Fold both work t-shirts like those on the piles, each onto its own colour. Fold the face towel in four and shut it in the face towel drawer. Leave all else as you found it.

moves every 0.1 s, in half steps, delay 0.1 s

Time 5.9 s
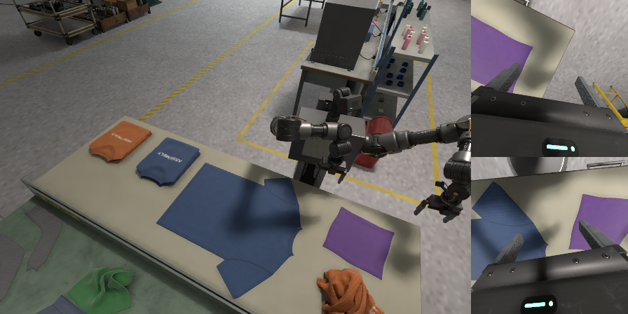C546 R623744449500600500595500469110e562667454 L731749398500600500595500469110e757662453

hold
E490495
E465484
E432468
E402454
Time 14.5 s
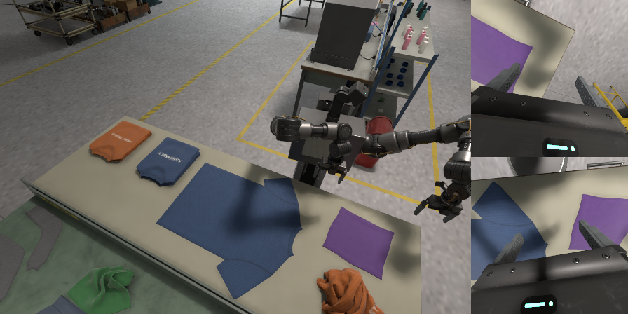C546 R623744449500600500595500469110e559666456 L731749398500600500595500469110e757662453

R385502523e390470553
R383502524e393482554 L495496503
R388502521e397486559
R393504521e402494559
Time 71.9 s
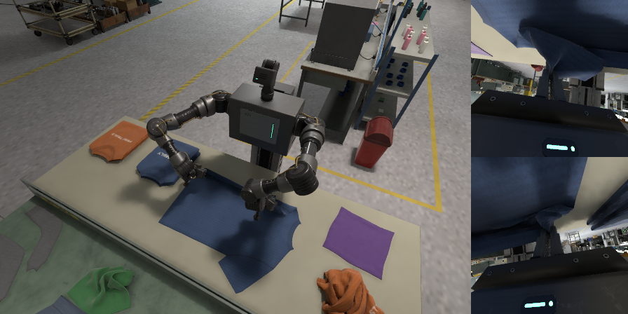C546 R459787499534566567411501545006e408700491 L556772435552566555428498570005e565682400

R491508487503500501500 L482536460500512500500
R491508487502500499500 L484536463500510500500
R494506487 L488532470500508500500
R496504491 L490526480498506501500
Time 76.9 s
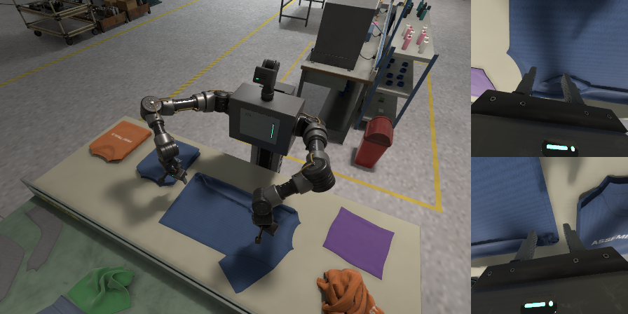C546 R431772466512597523411500545053e403676501 L545772392519596519420504560050e582673396

hold
hold
hold
R507500505501496502500 L501500506497494499503
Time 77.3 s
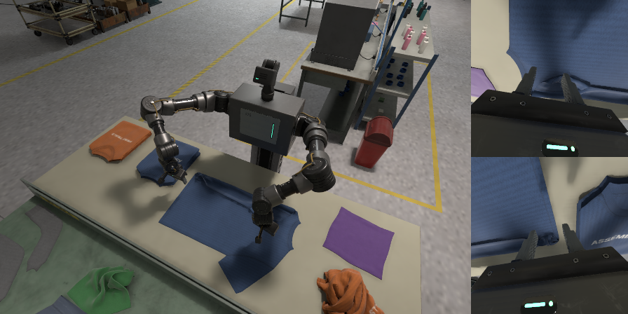C546 R432772466512597523411500545050e403676501 L545772392519596519420504560050e582673396

R512500512502492504494 L505500515494486501494
R522500518503486505500 L509500527490476503500
R530500521504482507497 L512502534487470504487
R534498523504480509500 L513504540487466504500
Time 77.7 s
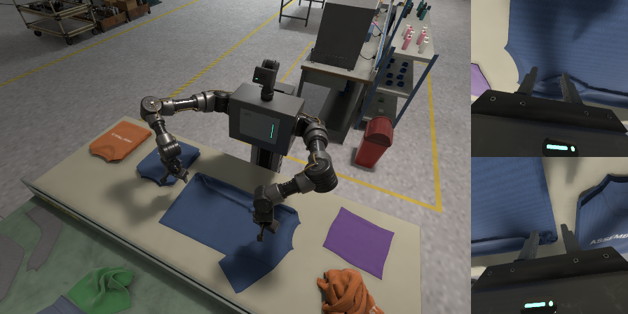C546 R434772469508597525408497539041e405675498 L546772395516597516414506551040e588673395

R531500523505480506496 L513504540487466504496
R529502523505480506500e520490472 L511504541487466504500
R529504523504480504496 L511502541489466505497
R531504523504480504500 L511502541489466505500
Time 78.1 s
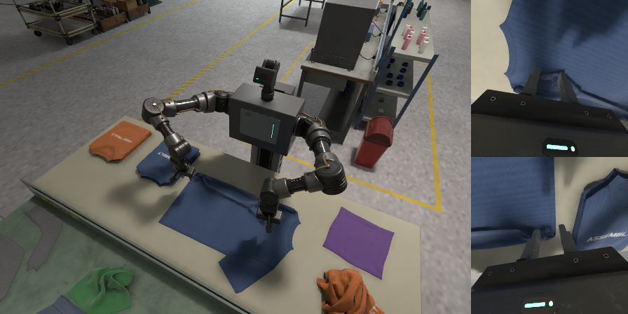C546 R441772474498596529403491524033e408674493 L549773405509599509403507525033e596674394

R534506523504480504496 L512502539489464505496
R534506523504480504500 L512504539490464507500e518502500
R533506522504480503497 L511506539490464507497
R532508520504480503500e530494465 L510508538492464506500
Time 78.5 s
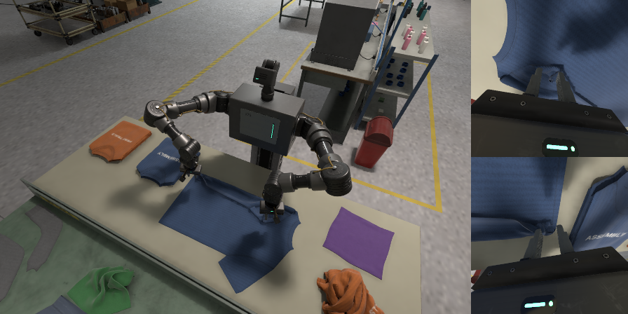C546 R447773478492595531401488512026e413674487 L551773411504600504400504503026e600675394

R529510519504480503497e535486463 L511510537493466508496
R528512520504480503500e535492463 L512512534493466508500
R530512521503480501497e529502468 L512512534493464508497
R530514521502480499500 L511516532493464508500
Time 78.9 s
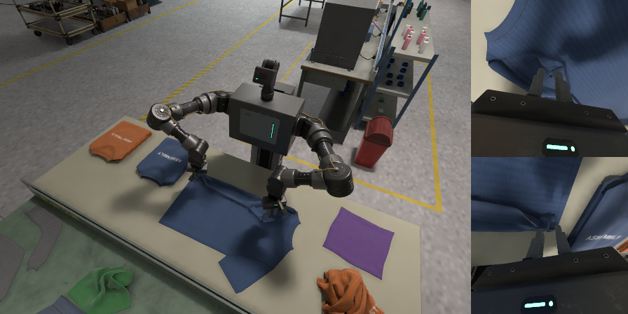C546 R454775482485594531401486496020e420673479 L554776419497600497403497476019e601677393

R529518522502480499497 L509518531495464509500
R524522517500480500500 L510520529495464509500
R522526514500480500500 L509524527497464508496
R520532513500480500500 L509530522497464508500
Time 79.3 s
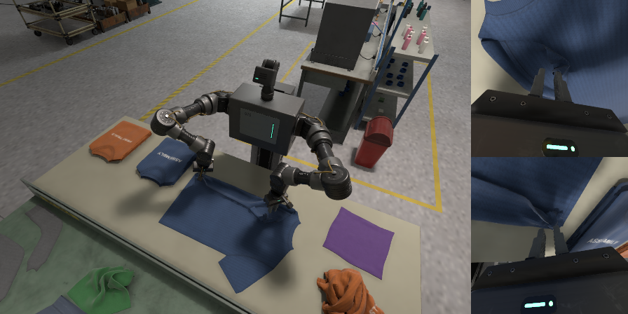C546 R459780486481594529403486481017e425678473 L556780425493599493413490452015e599682393

R516540510497480499500 L504538518499466507500
R511554508495480498500 L502552513500470504500
R504562504494484496503 L501564506501476502500
R500556500494490496500 L500560500501486502500e499550498
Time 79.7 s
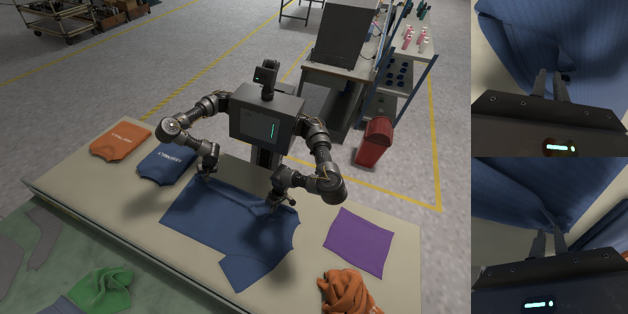C546 R462788488479595525406487470017e428689470 L556788428491599491424487436015e597692392

R498540496494496496496 L501544497501494502500e507536501
R499520498495498498500 L502524499
R500508500497498499493 L503508501500498500500
hold
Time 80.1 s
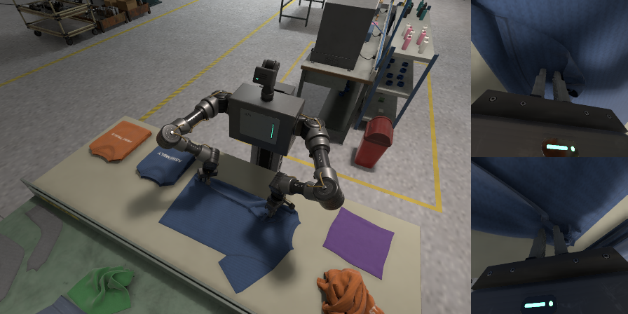C546 R462795487480596521406487467014e427693470 L556796428490599491427487433015e598697392

hold
hold
hold
hold
R495506498502502495513 L496504496503500496512
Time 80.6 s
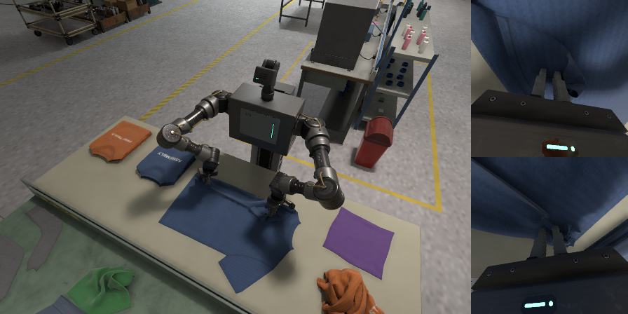C546 R462795487480596520407487467014e427693470 L556796428491599491428487432015e598697392

R490504498503502492525 L491504491506500495524
R485506496503502492500 L486504489506502495500
R484506495501502493519 L486504489504500496528
R484504495502502495500 L488504490503500496500
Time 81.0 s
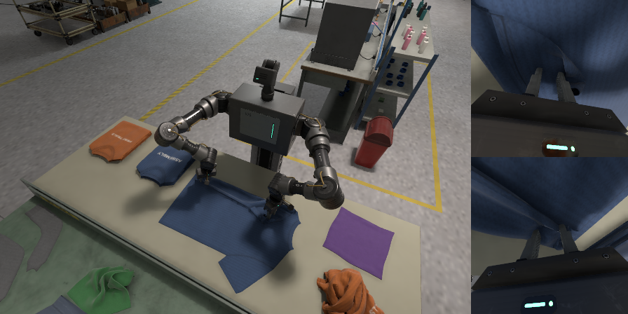C546 R459795487485596522406492468051e421692475 L554796426494600494427492432050e596696392

R485504496503500496512 L490504489503500496513
R484504495502500499500 L489504487
R485502496500502500512 L490504489501500497512
R483502497500502500500 L488504488
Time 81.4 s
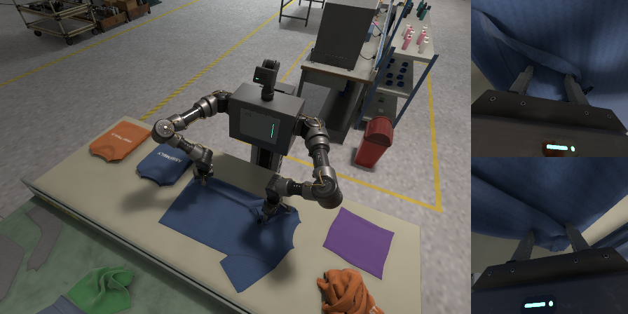C546 R457795486487596523406495468070e418691478 L553796424496600496427495432070e595695392

R483504497501500497512 L488504490502502499512
R482504495e492496511 L488502488
R485504496500500500512e496492504 L489504487500500500512
R484502495e497492504 L489504487
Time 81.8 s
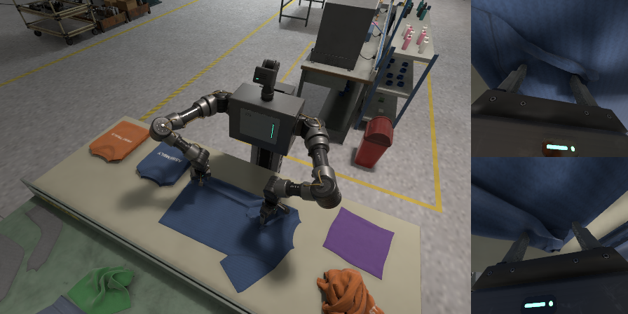C546 R454795485489597523405497468093e415690481 L550796422498600497427496432093e594695392

R486504494500502500512e493498508 L488504490500500500512
R486502494e494504510 L488502490
R486504494e496500504 L488504490
R489502496e500498500
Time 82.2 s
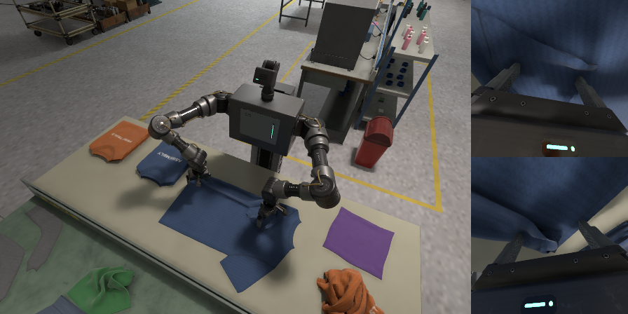C546 R451795484490597524405498468110e414690483 L548796420499600498427498432110e593695393

Re502502499 L496504496
hold
R497502499
hold
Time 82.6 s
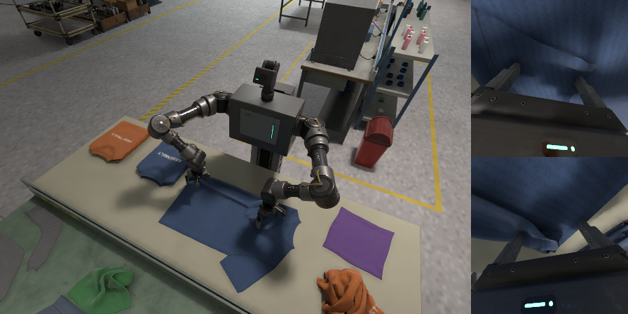C546 R450795484490597524405498469110e413690484 L548796420499600498427498432110e593695393

hold
hold
R498496496493502499500 L498496496498500501497
R497488490485504496495e477496529 L497486495500502500492
R496478487477508494500e460492551 L498476492502502499500
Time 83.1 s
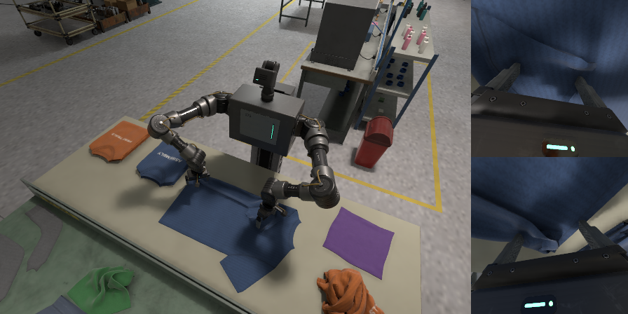C546 R450794483491597521405498469110e411689486 L548795419499600498427498432107e593694393

R496470482471510490488 L500466491502502499495
R490464476472516489500 L499460485501502497496
R485460470478524491493 L497458477501504497494
R479462466487530495500 L494462465
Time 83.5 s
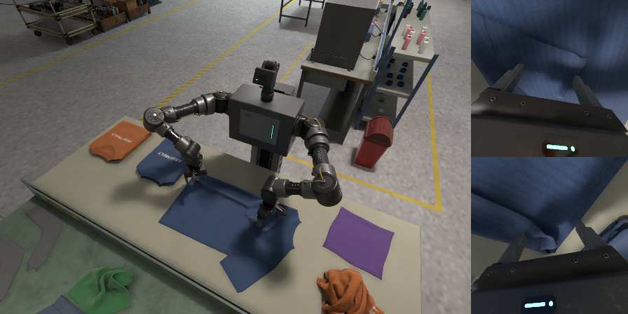C546 R449788479499600504402499478092e403685499 L547788417500600499426499433097e594687393

R475466463495534498494 L492468457500504500487
R470472461500538500500 L492474453500504500500
R468474462500538500494 L494476452500504500494
R467478465500536500500 L494480452500504500500
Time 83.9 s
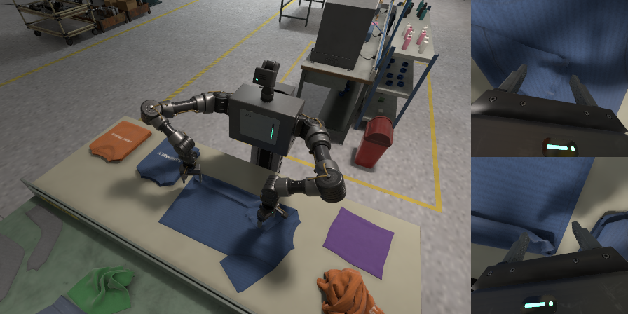C546 R443782472500600500400500503079e401681503 L546782408500600500424500435079e597683393

R467482465500536500495 L493482450500504500495
R467484465500538500500 L492484448500504500500
R469484464500538500495e504486498 L492484448500504500495e499484503
R467486465500538500500 L491486446e495484503
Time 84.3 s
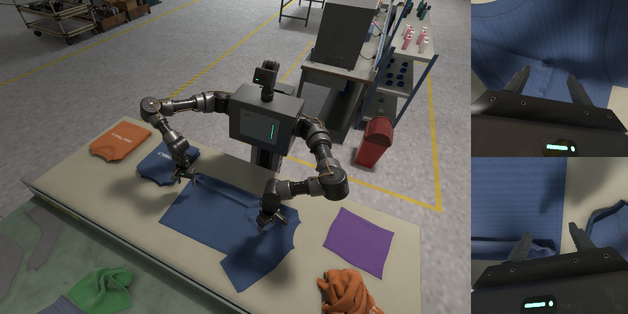C546 R436778464501600500405501532069e401679504 L544778397500600500422500437069e598680393

R465490466501536502495 L492488444498502501496
R463492467501536502500 L492490444498504501500
R464492469500536500496 L493492445500504500495
R464492469498538501500 L491494446500504500500
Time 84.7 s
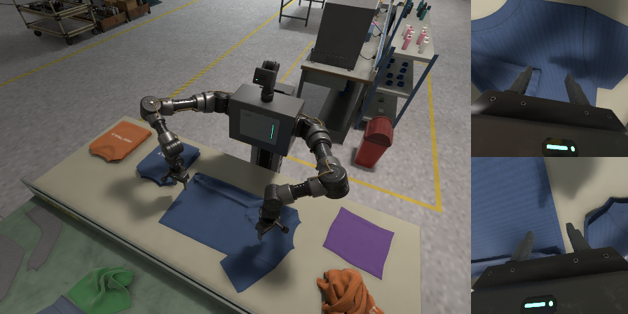C546 R430776458500600500415500552060e402678503 L543776387500600500421500439060e597679394

R463492467498538501496 L490494445500502500496
R463494467500538500500 L490494445500502500500
R463496467500536500496 L492496444498504501496
R463498467500536500500 L492498444
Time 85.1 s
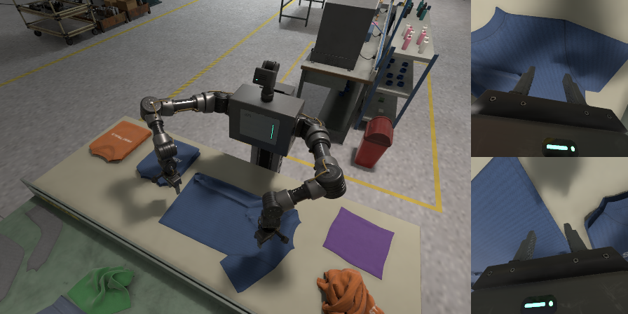C546 R421774450500600500434500575052e402678502 L541775374500600500419500441052e593679394

R466498468500536500500 L491500446
R471498472501530502500 L493500454499502498500
R479500479501522502500 L495500467
R488500488498512501500 L497500481500502500500
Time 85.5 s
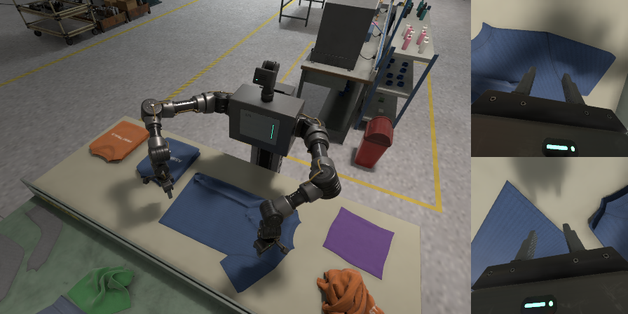C546 R416774445500600501449500586052e404680499 L539775366500600500418500442052e588680394

R496500497498504501503 L501500493498500501503
hold
R501500502500500500500 L501498502500500500500
R500500500500500500495 L500500500500500500495
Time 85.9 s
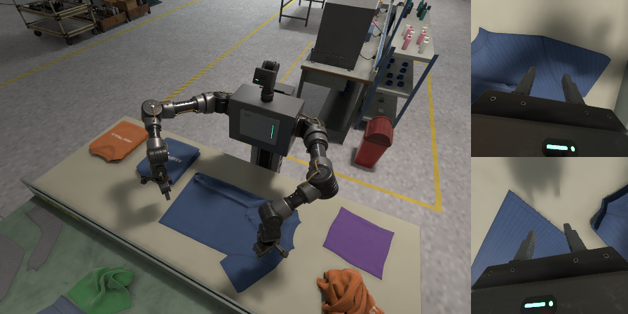C546 R415774444500600500453500588055e404680499 L539775364500600499418500442055e587680394

hold
hold
hold
B501500500
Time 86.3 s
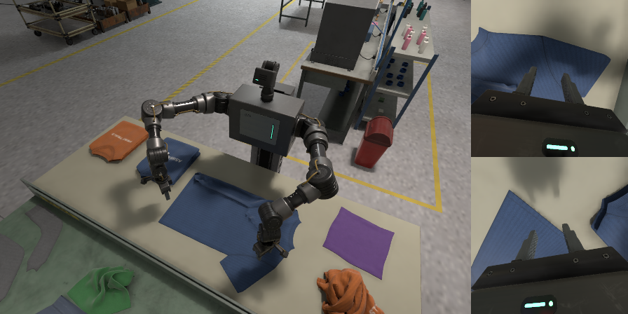C546 R415774444500600500453500588050e404680499 L539775364500600499418500442050e587680394

B507500500
L500500500 B516500500
B519500500
B512500500
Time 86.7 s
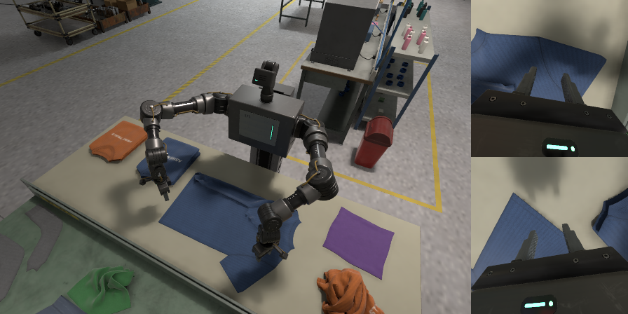C546 R413774440500600500452500588050e401680494 L537775360500600499418499442050e585680389

hold
hold
hold
hold
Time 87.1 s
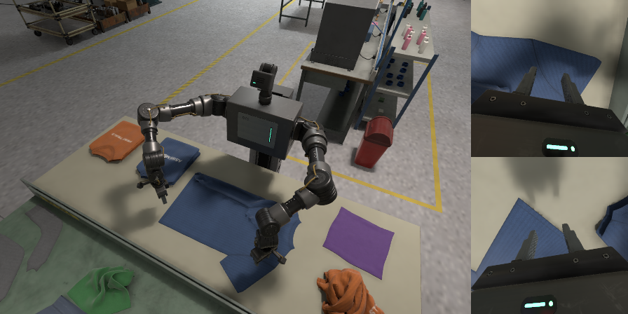C546 R412774439500600500452500588050e401680493 L537774359500600499418499442050e585680389

hold
hold
hold
hold
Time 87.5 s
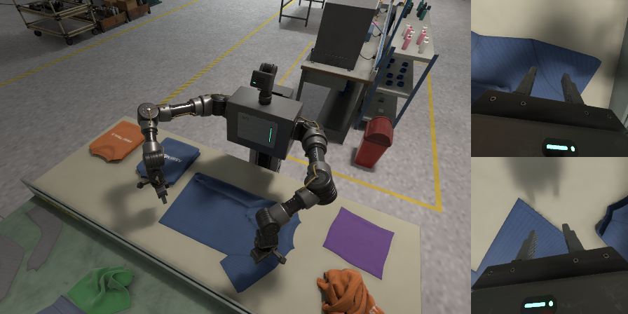C546 R412774438500600500452500588050e401680493 L536775358500600499418500442050e585680389

R502498504 L502498504
R500510500e500510500 L500510500e500510500
R499526498e500526500 L499526498e500526500
R499542498e500542500 L499542498e500542500
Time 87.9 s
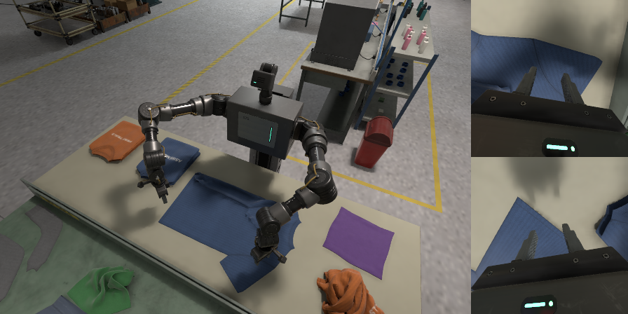C546 R412777439500600500452500588050e401682493 L537777359500600499418500442050e585683389

R500548500e500548500 L500548500e500548500
R501548502e500548500 L501548502e500548500
R501538502e500540500 L501540502e500540500
R500520500 L500520500e500524500
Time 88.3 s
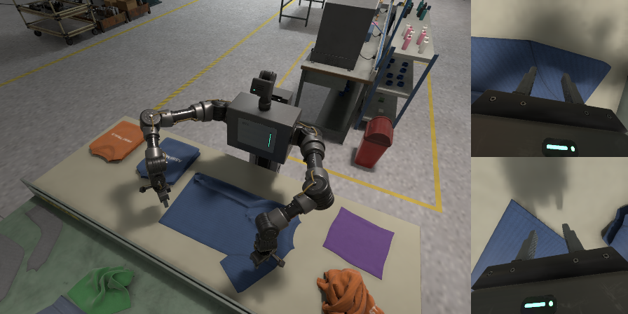C546 R412786439500600500453500588050e401692493 L536787359500600499418500442050e585692389

Le500508500
hold
hold
R500502500 L500502500
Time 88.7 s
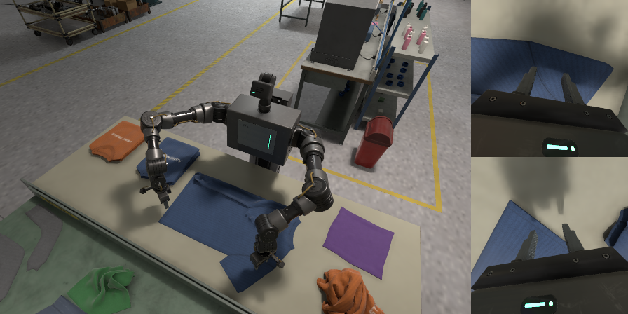C546 R412786439500600500452500588050e401692493 L537787359500600499418500442050e585693389

hold
R500500500500502500503 L500502500500500500503
R502500499500510500500 L497500499496502497500
R502500499500518500496 L492498497493504495496
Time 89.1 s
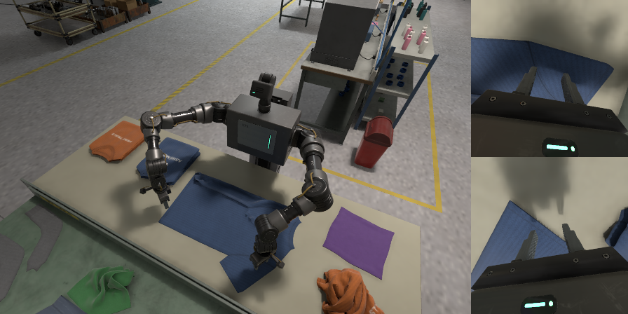C546 R412787439500600500455500589053e401693493 L536788359501600499418500443053e584693389

R500500496500528500500 L486498494490506494500
R497500490500534500490 L479500490488506493490
R499502485500538500500 L474500488485506492500
R500502482500540500500 L469500486487504491500
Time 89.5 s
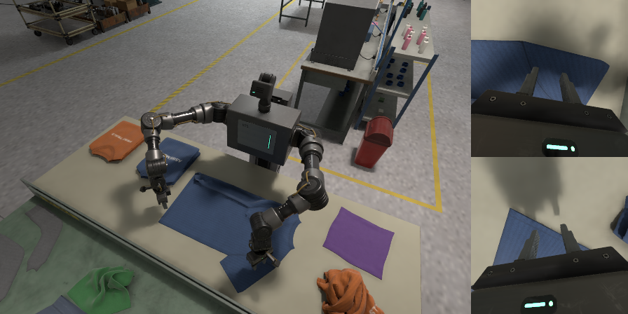C546 R412787437500600500475500597043e401694492 L533787357505599490416499446043e578692390

R498502479500540500500 L466500486487504491500
R499500476500538500495 L462502486488504493496
R500502473500538500500 L460502482488504493500
R499504471500538500500 L456502479488504493500
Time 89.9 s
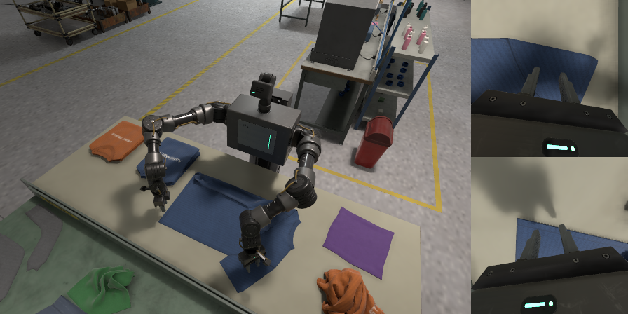C546 R412787431500600500506500600038e403696488 L524788353511598481414500449039e567694393

R500506469500538500500 L454502478489504492500
R498508465500540500500 L450504480489502492497
R499512462500538500500 L447510479488500493500
R502516463500536500503 L446516477488500495500
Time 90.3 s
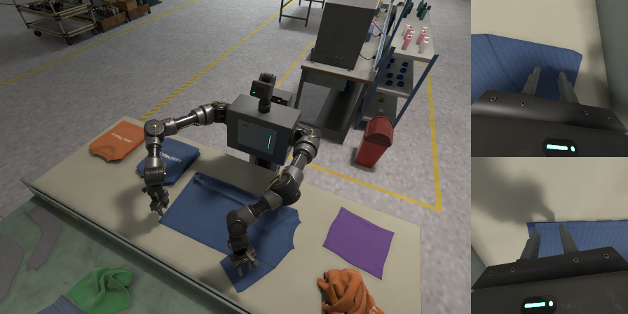C546 R411789425500600500530500595038e407699482 L515789349515595474414500450036e551699400

R504522467500528500500 L454522480491500495500
R501522475498518501500 L467520483
R500514487498508501495 L482512491
L494502496
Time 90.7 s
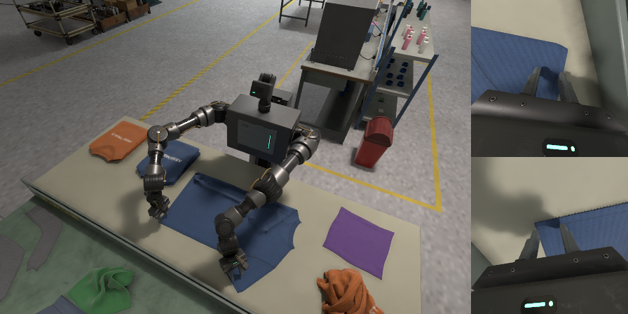C546 R412793420500600500543500590041e411703477 L508792346517594471414500450036e539709408

hold
hold
hold
hold
